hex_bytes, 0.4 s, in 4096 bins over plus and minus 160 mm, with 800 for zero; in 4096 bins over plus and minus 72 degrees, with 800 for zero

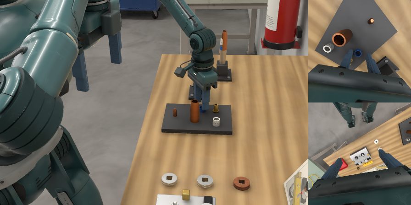R -115 322 673, 0 100 0, 41 0 91, 110. L 121 651 1092, 0 100 0, -36 0 93, 40. Base. Camera 695, -2 51 86, 100 4 0

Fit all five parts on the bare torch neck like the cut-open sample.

8008008008008008000007EB7CF8C4800800800A21800800800
